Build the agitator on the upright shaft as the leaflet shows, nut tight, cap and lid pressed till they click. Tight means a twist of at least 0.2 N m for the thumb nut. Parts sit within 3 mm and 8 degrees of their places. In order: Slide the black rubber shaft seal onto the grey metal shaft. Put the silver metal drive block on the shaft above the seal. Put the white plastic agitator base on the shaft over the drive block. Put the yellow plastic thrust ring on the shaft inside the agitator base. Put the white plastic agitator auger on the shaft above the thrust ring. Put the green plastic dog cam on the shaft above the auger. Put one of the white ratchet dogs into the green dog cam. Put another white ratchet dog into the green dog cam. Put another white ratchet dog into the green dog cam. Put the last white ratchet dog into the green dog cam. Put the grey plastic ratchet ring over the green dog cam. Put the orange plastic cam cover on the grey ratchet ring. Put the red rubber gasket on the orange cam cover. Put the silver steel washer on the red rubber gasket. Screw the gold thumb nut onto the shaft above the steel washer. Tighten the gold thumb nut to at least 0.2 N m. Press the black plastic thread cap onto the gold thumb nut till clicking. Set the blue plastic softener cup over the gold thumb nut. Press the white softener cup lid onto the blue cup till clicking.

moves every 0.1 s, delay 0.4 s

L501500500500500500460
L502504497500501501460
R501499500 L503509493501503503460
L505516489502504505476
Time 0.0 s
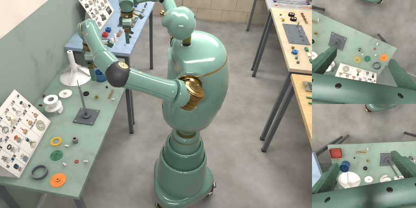C543 R458692597501600501499501400110e511649645 L427686504499600499501499400110e464643443

L507522485503506507500
L509526482503508508500
L511529480504508509500
L511531480504508510500
L511532480504509510500
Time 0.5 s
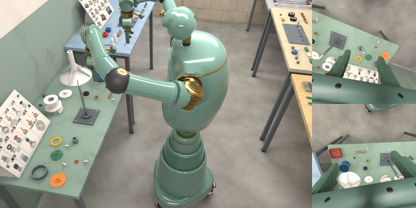C543 R458692597501600501499501400110e511649645 L429693500492600502494502400057e464649433

L511533479504509510500
L512533478503509510500
L513533478503509510500
L512533479504509510500
L511532479504509510500
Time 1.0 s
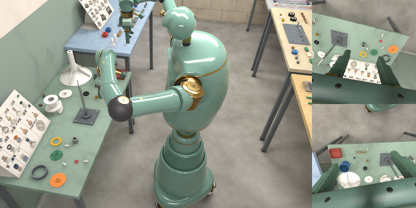C543 R458692597501600501499501400110e511649645 L435710489474596512477506403057e469665412

L511532479504509510500
L512532478503509510500
L514531478503509510500
L514530479504509510500
L513530480504509510500
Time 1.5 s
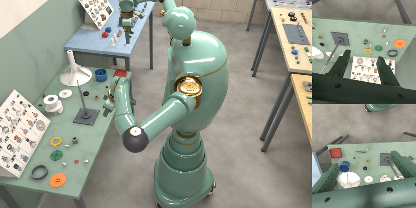C543 R458692597501600501499501400110e511649645 L441727478460589523461507408057e481679397

L511528482504508509500
R500500500 L509524485503506508500
L507519488502505507500
L506515490502504505500
L504511492502503504500
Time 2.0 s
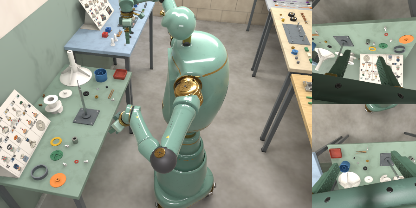C543 R458692597501600501499501400110e511649645 L449746465449577538443503418057e509690382

L503509494501503503500
L502506496
hold
hold
hold
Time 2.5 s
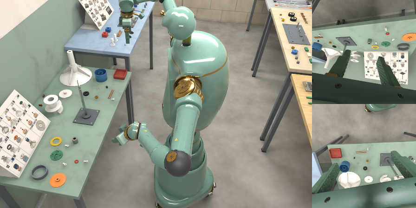C543 R458692597501600501499501400110e511649645 L452754460445571545437500422057e518689379

hold
R500501497499501500500
R499504494497502500500
R498506490496503500500
R497508486494504500500
R496510481491506499500
R496512476489508498500
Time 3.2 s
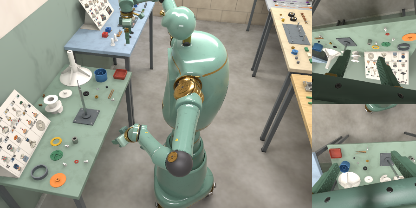C543 R458692596501600500499500400110e511649645 L452755460445571545437500423057e518689379

R496512472487510497500
R497512467485512496500
R498512463482515494500
R499510459480518491500
R499507456478521488500
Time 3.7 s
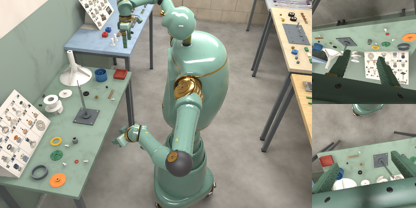C543 R456698586502599484487485402110e506653645 L452755460445571545437500423057e518689379

R498504454476523485500
R497500454474526481500e492524503
R496495456473529476500e493527503
R493491459472531471500e495527503
R488487464471533467500e497528503 Le500500500
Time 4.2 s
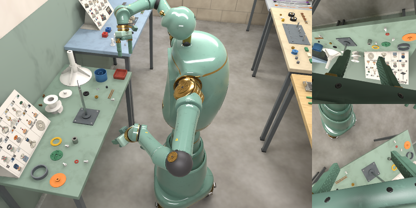C543 R454703564507586450451459423110e499660645 L452755460445571545437500423057e518689379

R482486471470534462500e500529503
R476487479470535458500e501528502
R471490489470535454500e503529502
R467495498469534452500e505529502
R464502506469534450500e506528502
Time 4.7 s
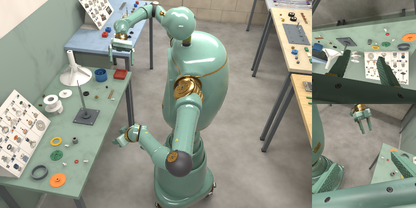C543 R450700542502546411404477486110e496675646 L452755460445571545437500423057e518689379

R464509513469532449500e507526501
R468516518469530451500
R473523521469530452500
R478530523469529453500e509523499
R483534524469527456500e508519499
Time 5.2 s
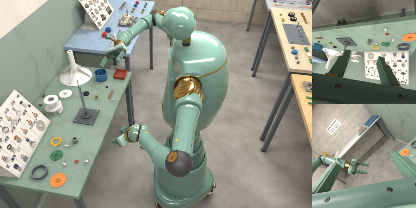C543 R433698539463508408435569532110e498689646 L452755460445571545437500423057e519689379

R489536524470527459500e509519499
R495539525472527461500e510519499
R501541525474526463500e510517499
R507542524476526466500
R511541523478526469500
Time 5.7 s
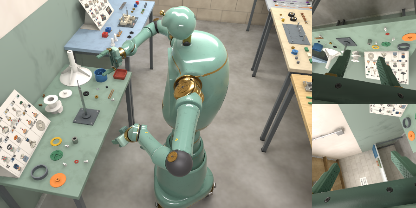C543 R421711549428510431518598496110e502698646 L452755460445571545437500423057e518689379

R514538522480525473500
R516536520483524475500e511513498
R518533518486522478500e510513498
R519529517488520481500e509510499
R518525515490518483500e509508499
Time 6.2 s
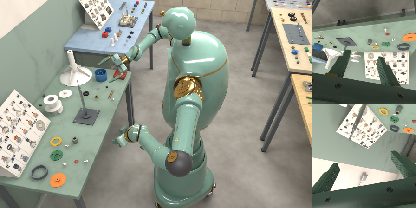C543 R423735564417540462555548431110e509708646 L452755460445571545437500423057e518689379

R517521512492516486500
R516517510494513489500
R513513508496510492500
R509509506497508494500
R505506503498505496500
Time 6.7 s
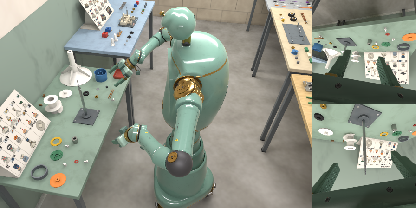C543 R431750572424562478536512408110e513713645 L452755460445571545437500423057e518689379

R502502501
hold
hold
hold
B502500499
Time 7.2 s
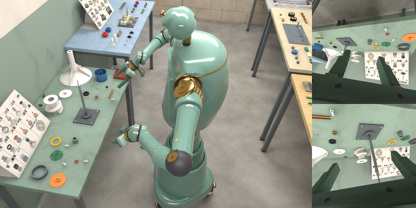C543 R437757576431571486520500402110e515714645 L452755460445571545437500423057e518689379

B505499498
B509498497
B512497495
B515496494
B519495493
B521495492
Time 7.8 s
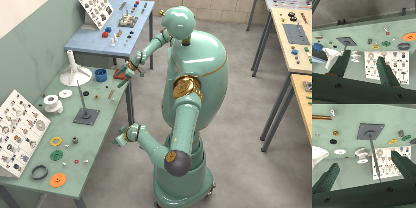C543 R436757577431571487519500402110e515714645 L450755460445570545436500423057e517689380

B524494491
B526493490
B528493489
B530493489
B532492489
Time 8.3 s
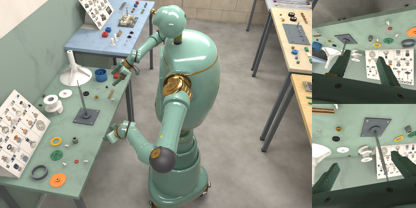C543 R428757582430571488517500401110e509714648 L439755466447571547434500425057e505689383

B533492488
B533492487
B533491487
B533491487
B532492488
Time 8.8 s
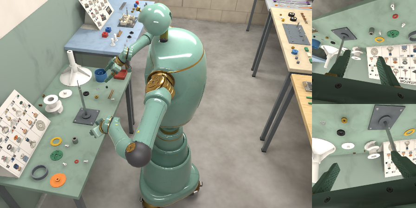C543 R413757593430571492512500401110e496714655 L418755476449571549431500428057e478689390

B532492488
B531493488
B529493489
B527493490
B525494491
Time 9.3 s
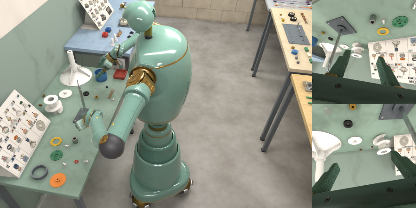C543 R399757604430571495507500400110e485714662 L398755487451571551427500431057e454689399

B522495492
B519495492
B517496493
B514497495
B510497496
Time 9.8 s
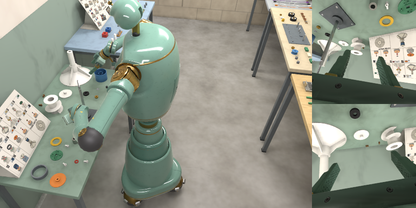C543 R387757613430571498503500400110e476714668 L383755496453571553425500434057e435689406

B506498498
B503499499
hold
hold
hold
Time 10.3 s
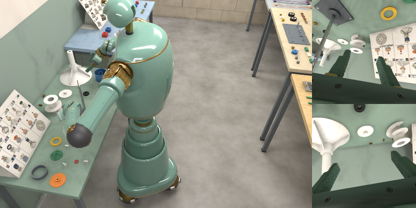C543 R382757618430571499502500400110e472714671 L375755501454571554424500435057e426689409

R500502500 L500502500
R500508500e502512498 L500508500e501510500
R500515500e503523498 L500515500e501518499
R500521500e502528498 L500521500e500523499
R500525500e502529497 L500524500500500500500e499525500
R500527500500500500500e503529497 L501527500e498525500
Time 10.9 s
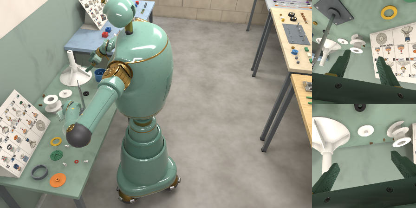C543 R382757618429571499502500400110e472716671 L375756501454570554424500436057e426691410

R501523500e501526498 L500523500e498523500
R500521500e501525499 L500521500e498522500
R500521500e500524499 L500521500e498520500
R500520500e500523499 L500520500500500500500e498519500
R500519500e500522500 L500518500e498518500
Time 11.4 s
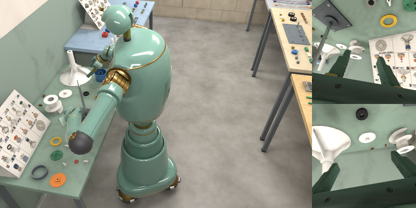C543 R382771618430571499502500400110e473732670 L375769501455571554424500436057e425704410

R501519500e500523500 L500519500e498518500
R500520500e501524499 L500521500e498521500
R500520500e501524499 L499522500500500499500e498521500
R500517500e501523499 L499523500500500498500e496520500
R501513499e501523499 L499520500e495517500
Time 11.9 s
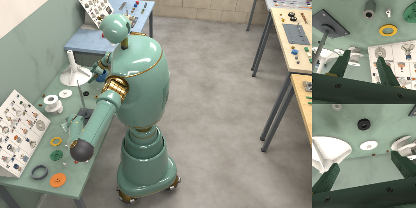C543 R382782618430571499502500400110e474744669 L375780501455571554424500436057e424715409

R501508500e501518498 L500512500500500499500e496511500
R501502500e502510498
hold
hold
hold
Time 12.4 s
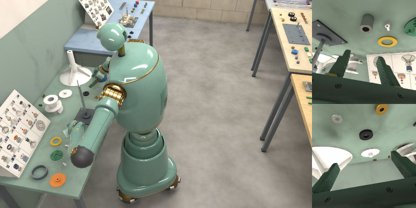C543 R382791618430571499502500400110e474755669 L375791501456572554424502436057e423724409

hold
R499500500 L500500500
R498500500 L498500501 B498500500
R496500501 L495500501 B496500500
R494500502 L494500501 B493500500
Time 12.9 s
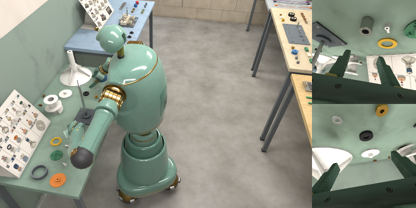C543 R383791618430571499502500400110e474757668 L375792501457572554424502436057e422724409

R491500502 L491500501 B491500500
R490499502 L489499502 B489500500
R488499502 L488500502 B487500500
R487500502 L487500502 B486500500
R486500503 L486499503 B486500500
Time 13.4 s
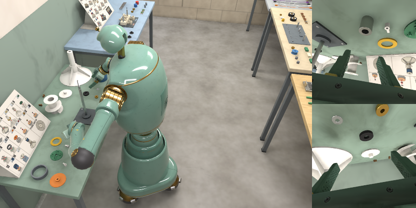C543 R382792618430571499501500400110e475758668 L375793501457572554424502436057e423726409

R485499503 L486499503 B485500500
R486499503 L486500503 B485500500
R488499502 L487500502 B486500500
R488500502 L487500502 B487500500
R489500502 L489500502 B489500500
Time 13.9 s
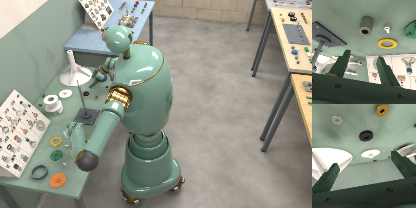C543 R382792618430571499502500400110e477761665 L375792501457572554424502436057e427730410

R491500501 L492499502 B491500500
R493500502 L493500501 B492500500
R496500501 L495500501 B495500500
B498500500
R499500500
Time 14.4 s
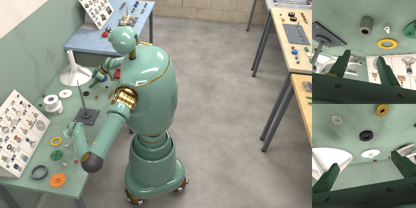C543 R382792618430571499502500400110e479763662 L375792501457572554424502436057e431734411

hold
hold
R498504499500500500460 L501504500500500500494
R494509497500500500460 L501510501
R489513496500500500469 L500516502500500501500
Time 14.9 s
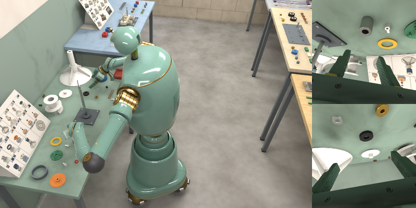C543 R382792618430571499502500400110e480764661 L375793501457572554424502436057e433735411

R486517496 L500521502500499502500
R485520496 L502523503
R485521496 L502522503
R486519496 L502519503500500501500
R487516497 L501516502
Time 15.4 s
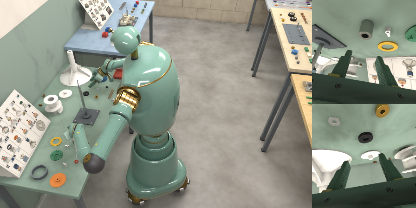C543 R379795617430571499502500400062e478766658 L375797502456572554424502436051e433738412

R490513498 L500513500500499501500
R493510498 L500510500
R495508498 L500508501
R496506499 L500506501
R497504499 L501504501
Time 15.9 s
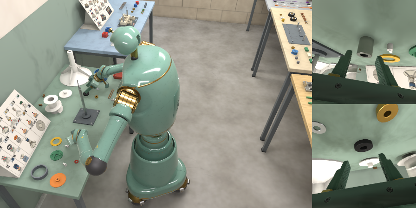C543 R371806615430571499502500400062e473772652 L375808503454571554424500435051e433745414

R498503499 L501503501
R499502500 L500502500
hold
hold
hold
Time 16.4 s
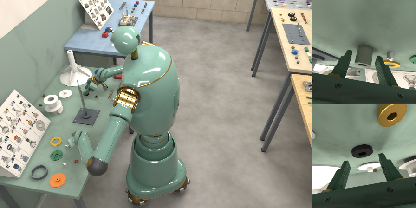C543 R368811614430571499502500400062e470774649 L375813504454571554424500434051e434749416

hold
R501501500
R501502500
R501504500
R501505500
R501504500
R500503500
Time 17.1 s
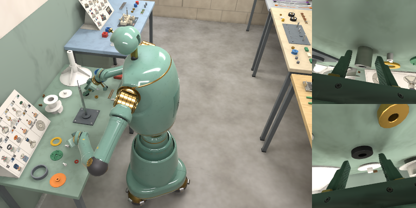C543 R368811614430571499502500400062e471774649 L375813504454571553425500434051e434749416

R500502500
R500502500
hold
hold
R500499500500500500460 L500499500500500501460
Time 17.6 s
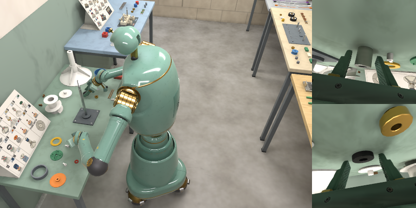C543 R368814614430571499502500400062e471775648 L375813504454571553425500434051e434749416

R500499500500500500460 L500499500500500501460
R500499500500500500460 L501499500500500500460
R500500500500500500490
R500500500500500500490 L500500500
R501499500500500500490 L500500500500500500460
